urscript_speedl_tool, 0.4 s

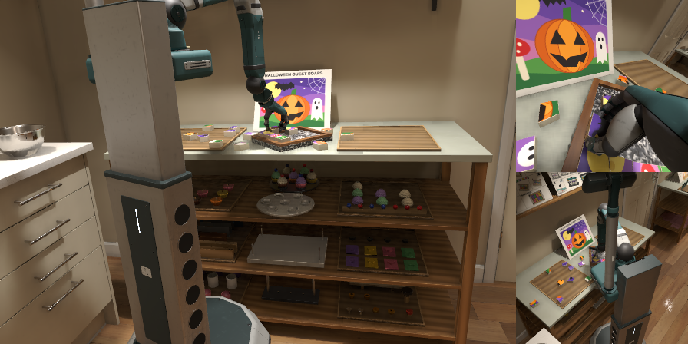R 47 344 1668, -19 92 34, 95 9 31, 37, tips 15 20 124, 21 72 125, 4 73 125. Base. Camera 402, -2 31 95, 100 6 0

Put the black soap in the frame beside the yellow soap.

speedl(in_tool([0.002, 0.000, 0.009, 0.13, -0.07, 0.05]), a=5)
rq_move(194)
set_thumb([0.000, 0.000, 0.000])
set_index([0.000, 0.000, 0.000])
set_middle([0.000, 0.000, 0.000])
set_base([0.000, 0.000, 0.000])
